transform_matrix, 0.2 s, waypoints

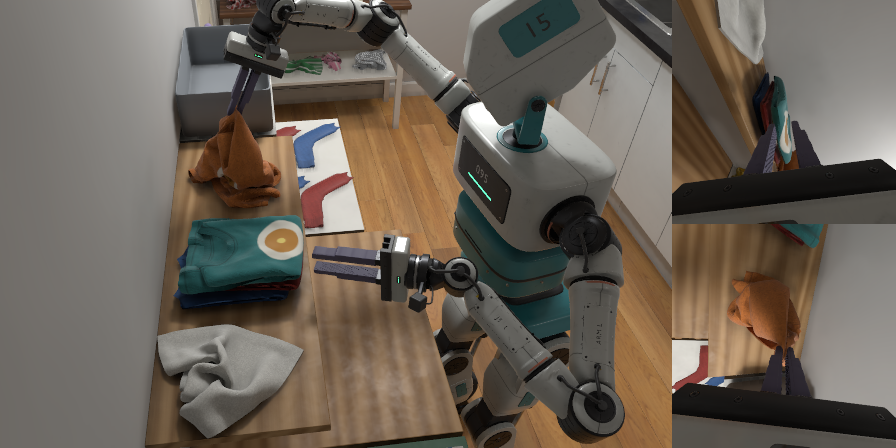R 598 -331 1283, 41 -7 -91, 90 -16 41, 6. L 528 93 1190, 85 -52 -6, 7 -1 100, 28. Base. Camera 758 889 2006, -23 -71 -66, -95 31 0
right matrix: 0.170 0.898 0.407 0.598 0.985 -0.157 -0.065 -0.331 0.005 0.412 -0.911 1.283; gripper: 0.006
left matrix: 0.519 0.066 0.852 0.528 0.855 -0.013 -0.519 0.093 -0.023 0.998 -0.063 1.190; gripper: 0.028
base: 0.000 0.000 0.000

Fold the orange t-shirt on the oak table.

right matrix: 0.171 0.897 0.408 0.594 0.985 -0.157 -0.067 -0.322 0.004 0.414 -0.910 1.315; gripper: 0.007
left matrix: 0.525 0.064 0.849 0.529 0.851 -0.012 -0.526 0.093 -0.023 0.998 -0.061 1.189
base: -0.001 0.000 0.000
